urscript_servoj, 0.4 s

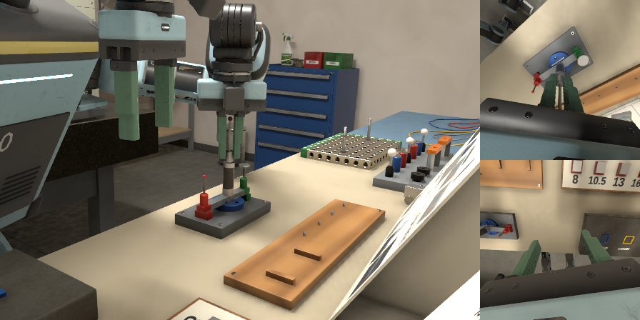R joints 137 34 -81 108 -70 103 -103, 440 -131 212, 0 0 -100, 0 -100 0, 70. L joints 106 29 -59 111 88 -116 14, 455 124 121, 0 -1 -100, 90 44 0, 13. Torso joints 376. Camera 696 -588 310, -29 92 -26, 95 31 4
servoj([2.3944, 0.5967, -1.4140, 1.8815, -1.2166, 1.7952, -1.7917]) # right
rq_move(93) # right
servoj([1.8568, 0.4987, -1.0368, 1.9297, 1.5274, -2.0288, 0.2509]) # left
rq_move(224) # left
set_torso([0.376])

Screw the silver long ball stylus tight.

servoj([1.8604, 0.4985, -1.0415, 1.9258, 1.5318, -2.0281, -0.3991]) # left
rq_move(233) # left
